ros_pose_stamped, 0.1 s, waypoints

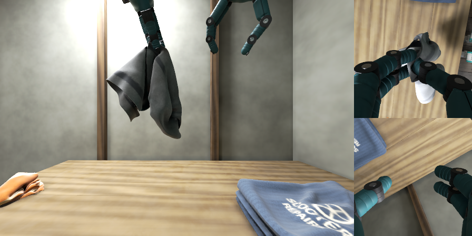R 478 -126 1285, 39 12 -91, 38 88 28, 54, tips 0 -36 146, 12 35 147, -12 35 147. L 472 48 1284, 19 -30 -94, -98 -5 -18, 0, tips 0 4 144, 12 -4 145, -12 -7 146. Base. Head 0 0. Camera 198 0 1115, 100 0 0, 0 -100 0
right_pose: {position: {x: 0.4782, y: -0.1260, z: 1.2852}, orientation: {x: 0.218, y: 0.953, z: 0.104, w: 0.181}}
right_gripper: {position: 0.0538}
right_thumb: {thumb_x: 0.0000, thumb_y: -0.0361, thumb_z: 0.1458}
right_index: {index_x: 0.0115, index_y: 0.0348, index_z: 0.1469}
right_middle: {middle_x: -0.0115, middle_y: 0.0348, middle_z: 0.1471}
left_pose: {position: {x: 0.4720, y: 0.0476, z: 1.2838}, orientation: {x: 0.702, y: -0.689, z: 0.174, w: 0.040}}
left_gripper: {position: 0.0000}
left_thumb: {thumb_x: 0.0000, thumb_y: 0.0043, thumb_z: 0.1444}
left_index: {index_x: 0.0115, index_y: -0.0038, index_z: 0.1453}
left_middle: {middle_x: -0.0115, middle_y: -0.0065, middle_z: 0.1458}
base: {forward: 0.0000, left: 0.0000, turn_left: 0.000}
head: {pan: -0.001, tilt: 0.001}

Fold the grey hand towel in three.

right_pose: {position: {x: 0.4754, y: -0.1417, z: 1.2829}, orientation: {x: 0.281, y: 0.937, z: 0.131, w: 0.162}}
right_gripper: {position: 0.0531}
right_thumb: {thumb_x: 0.0000, thumb_y: -0.0358, thumb_z: 0.1458}
right_index: {index_x: 0.0115, index_y: 0.0343, index_z: 0.1469}
right_middle: {middle_x: -0.0115, middle_y: 0.0343, middle_z: 0.1471}
left_pose: {position: {x: 0.4724, y: 0.0474, z: 1.2881}, orientation: {x: 0.705, y: -0.697, z: 0.133, w: -0.017}}
left_thumb: {thumb_x: 0.0000, thumb_y: -0.0090, thumb_z: 0.1373}
left_index: {index_x: 0.0115, index_y: 0.0054, index_z: 0.1405}
left_middle: {middle_x: -0.0115, middle_y: 0.0047, middle_z: 0.1406}
base: {forward: 0.0000, left: -0.0001, turn_left: -0.001}
head: {pan: -0.003, tilt: 0.002}
